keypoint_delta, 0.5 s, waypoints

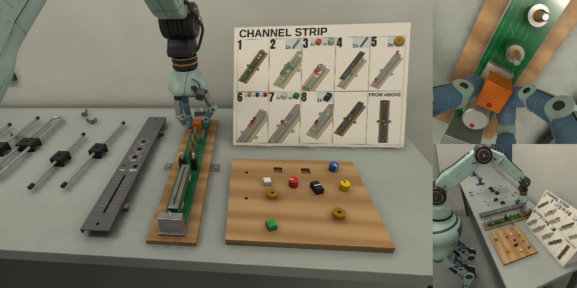R -81 363 641, 1 100 -1, -99 1 11, 12, tips 0 -30 146, 5 4 145, -5 4 146. Base. Camera 404, -3 56 83, 100 5 0

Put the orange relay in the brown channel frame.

R500504502510499497493500500t500525489i473484476m528482475 B500500500
